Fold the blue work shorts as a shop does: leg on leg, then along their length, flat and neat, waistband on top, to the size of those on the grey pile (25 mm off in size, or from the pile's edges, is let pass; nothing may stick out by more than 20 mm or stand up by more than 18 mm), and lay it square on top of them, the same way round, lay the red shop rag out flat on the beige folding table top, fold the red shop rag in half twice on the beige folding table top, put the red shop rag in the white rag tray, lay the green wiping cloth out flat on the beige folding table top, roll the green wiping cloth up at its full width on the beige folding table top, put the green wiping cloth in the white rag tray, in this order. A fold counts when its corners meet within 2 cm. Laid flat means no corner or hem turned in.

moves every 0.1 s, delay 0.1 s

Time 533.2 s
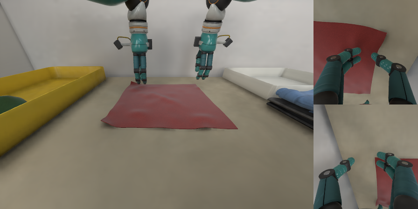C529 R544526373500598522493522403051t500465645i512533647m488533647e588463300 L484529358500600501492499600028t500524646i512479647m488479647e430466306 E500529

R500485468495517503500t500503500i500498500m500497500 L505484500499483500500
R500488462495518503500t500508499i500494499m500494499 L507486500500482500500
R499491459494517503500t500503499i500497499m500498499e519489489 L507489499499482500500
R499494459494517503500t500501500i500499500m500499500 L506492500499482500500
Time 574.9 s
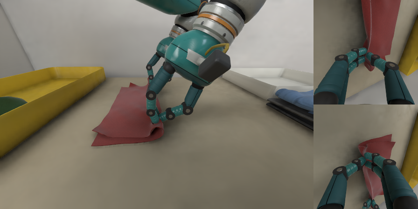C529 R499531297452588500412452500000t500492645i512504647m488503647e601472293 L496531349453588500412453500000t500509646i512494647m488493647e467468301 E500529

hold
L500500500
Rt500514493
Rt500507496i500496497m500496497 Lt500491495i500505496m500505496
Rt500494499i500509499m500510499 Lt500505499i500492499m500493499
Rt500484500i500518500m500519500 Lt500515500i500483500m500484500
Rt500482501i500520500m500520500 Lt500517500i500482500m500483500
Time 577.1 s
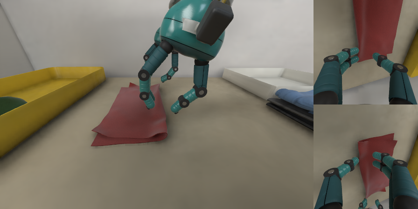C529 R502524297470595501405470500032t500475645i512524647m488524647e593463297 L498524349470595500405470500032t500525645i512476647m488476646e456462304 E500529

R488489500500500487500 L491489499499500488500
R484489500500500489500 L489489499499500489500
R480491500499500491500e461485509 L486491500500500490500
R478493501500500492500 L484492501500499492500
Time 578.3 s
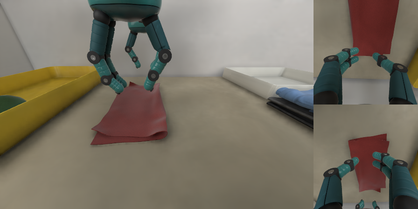C529 R489515297500600500400500500032t500475645i512524647m488524647e563451305 L488515349500600500400500499032t500525645i512476647m488476646e428459305 E500529

R492508499500501500500 L493509502500501499500
R489513501500502500500 L490514504500502499500
R487517502500502501500 L489517505500502499500
R488521501500502501500 L490521504500502499500
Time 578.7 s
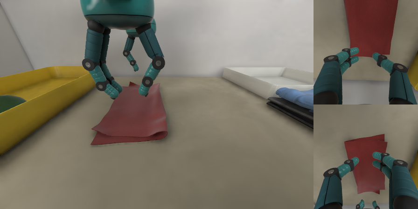C529 R485518297500600500400500502032t500475645i512524647m488524647e559453306 L486518350501600500400501501032t500525645i512476647m488476646e426461305 E500529

R490522501500503501500 L491522504500502499500
R493522500 L492523503500502499500
R496521500 L495521502
R498517501 L497518502
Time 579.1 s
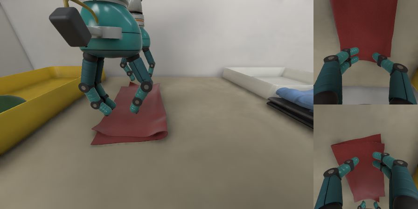C529 R481528297499600500400499505032t500475645i512524647m488524647e555459306 L482528352502600500400502504032t500525645i512476647m488476646e423467304 E500529

R499512501 L499513502
R500507500 L500507500
L500502500
R500500500
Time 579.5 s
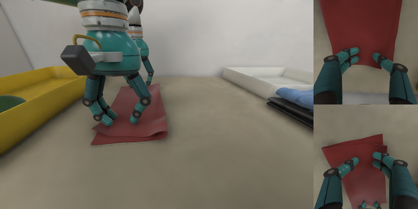C529 R480534298498600500400498505032t500475645i512524647m488524647e554463306 L481534352502600500400502504032t500525645i512476647m488476646e423470304 E500529

hold
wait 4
R500501500 L500501500
hold
R500501500 L500502500
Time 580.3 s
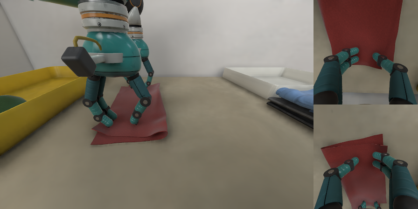C529 R480534298498600500400498505032t500475645i512524647m488524647e554463306 L481534352502600500400502504032t500525645i512476647m488476646e423470304 E500529

R500501500
hold
R500501500 L500501500
hold
R500501500
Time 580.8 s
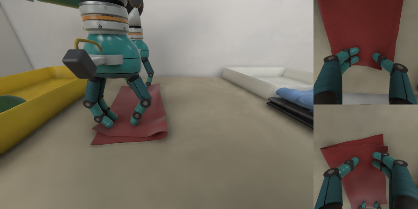C529 R480534298498600500400498505032t500475645i512524647m488524647e554463306 L481535352502600500400502504032t500525645i512476647m488476646e423470304 E500529

L500501500
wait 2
L500501499
R500501500 L499501499
R500501499500499500500 L498501499500499500500
R501501498500498500500 L497500499500498500500
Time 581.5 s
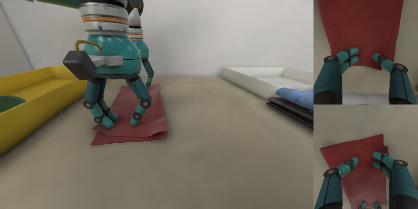C529 R480535298498600500400498505032t500475645i512524647m488524647e554464306 L481535352502600500400502505032t500525645i512476647m488476646e422471304 E500529

R501501498500498500500 L496500498500498500500t500501501m500501500
R501500498500498500500 L495501498500498500500
R501500498500497500500 L496501498499498500500
R501501498500497500500 L496501498499497500500
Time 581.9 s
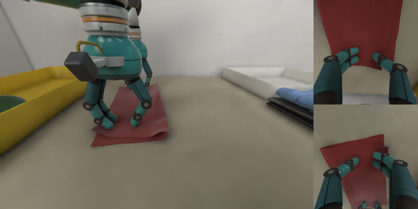C529 R481535297498600500400498502032t500475645i512524647m488524647e555464306 L479535351502600500400502502031t500524646i512476647m488476646e421470304 E500529

R501501498500498500500 L496500498500497500500
R501501498500498500500 L496501498500498500500t500502500
R500501498500498500500 L496501499500498500500
R500500498 L497500499
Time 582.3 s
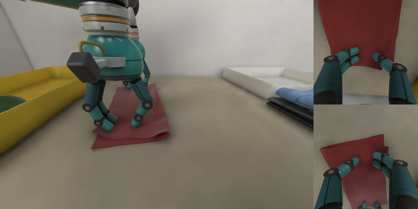C529 R481535296498600500400498498032t500475645i512524647m488524647e555464306 L478535350502600500400502498031t500524646i512476647m488476646e419470303 E500529

R500500499500499500500 L498500500
hold
hold
hold
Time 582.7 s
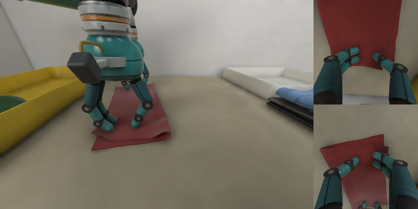C529 R481535295498600501400498497032t500475645i512524647m488524647e555464306 L477535350502600500400502497032t500525646i512476647m488477646e418470303 E500529

R500492499t500497500i500503500m500503500 L500492500t500504500i500498500m500497500
R500485499500501500500 L500485500
R500484500501506500500t500498500m500502500 L500485500500502500500t500502500i500498500
R500489499501511499500i500501500 L499490500500504500500
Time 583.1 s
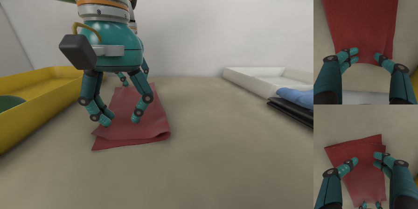C529 R481530295498600501400498499036t500473645i512526647m488526647e555462306 L477531350502600500400502497037t500528646i512474647m488474646e418469303 E500529

R499492500500515499500 L498492501499505499500t500499500
R498493500500517499500 L498493502499506499500
R498494500501518499500 L497494503500506499500
R498495500501519499500 L497495503500506499500
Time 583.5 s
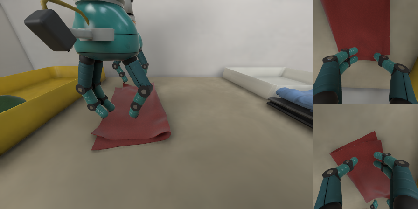C529 R481527295500600502402499522037t500472645i512527647m488526647e554459306 L476527351503600499400503506037t500528646i512474647m488474646e417467303 E500529

R498496500501519499500 L496497502499507499500
R498496499501518499500e494493499 L496497502499507499500
R497497499501518499500 L496498502500506499500
R497498499501519499500 L496498502500506499500
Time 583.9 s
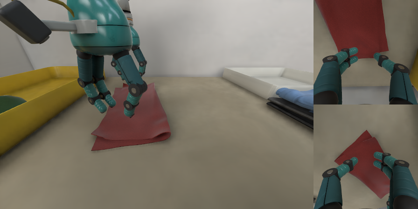C529 R480525295502600504413500549037t500472645i512527647m488526647e552458306 L474526352504600498401505516037t500528646i512474647m488474646e417467303 E500529

R497499499501519499500 L497499502499507499500
R497498500501518500500 L498498503499507498500
R497498500502518500500 L498498502500506498500
R497498499502518500500 L497498502500506499500
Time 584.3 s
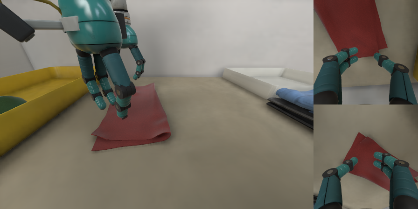C529 R479524295504600504430500572037t500472645i512527647m488526647e550457306 L473525353507600496404507525037t500528646i512474647m488474646e416467303 E500529

R497498498502518500500 L497498502500506499500
R497498498503519500500 L498499502500506498500
R496498498503519500500e492494499 L498499502499506498500
R496499497502518500500 L497499502499506498500
